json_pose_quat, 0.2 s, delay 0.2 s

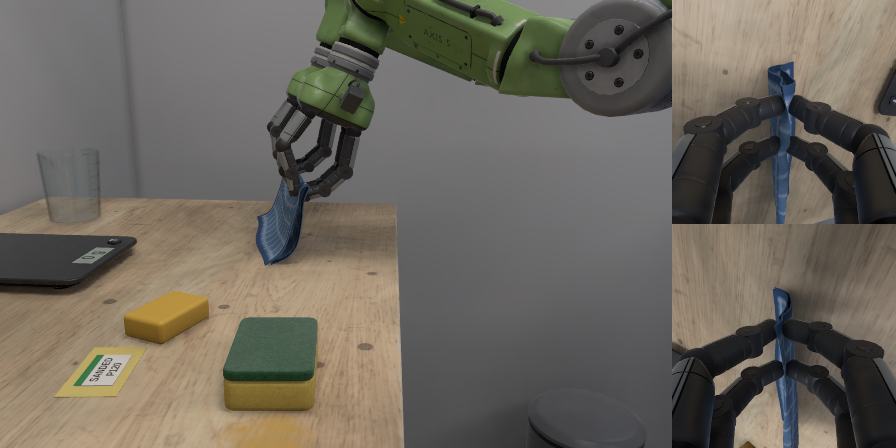R 612 -308 91, 38 9 -92, -89 -22 -40, 0, tips 18 -10 145, 18 6 145, -18 8 145, -18 -7 145. L 569 -137 91, 38 9 -92, 89 22 39, 0, tips 18 9 145, 18 -6 145, -18 -8 145, -18 8 145. Camera 460 593 240, 9 -96 -26, -100 -9 0
{"right": {"position": [0.612, -0.308, 0.091], "rotation": [0.159, -0.770, 0.605, -0.124], "gripper": 0.000, "thumb": [0.018, -0.010, 0.145], "index": [0.018, 0.006, 0.145], "middle": [-0.018, 0.008, 0.145], "ring": [-0.018, -0.007, 0.145]}, "left": {"position": [0.569, -0.137, 0.091], "rotation": [0.123, 0.605, 0.771, 0.157], "gripper": 0.000, "thumb": [0.018, 0.009, 0.145], "index": [0.018, -0.006, 0.145], "middle": [-0.018, -0.008, 0.145], "ring": [-0.018, 0.008, 0.145]}}

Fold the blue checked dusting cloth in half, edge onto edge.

{"right": {"position": [0.558, -0.322, 0.051], "rotation": [0.192, -0.763, 0.598, -0.153], "thumb": [0.018, -0.004, 0.143], "index": [0.018, -0.002, 0.141], "middle": [-0.018, -0.001, 0.141], "ring": [-0.018, 0.001, 0.142]}, "left": {"position": [0.515, -0.148, 0.049], "rotation": [0.151, 0.599, 0.762, 0.194], "thumb": [0.018, 0.003, 0.143], "index": [0.018, 0.002, 0.141], "middle": [-0.018, 0.002, 0.141], "ring": [-0.018, -0.002, 0.141]}}
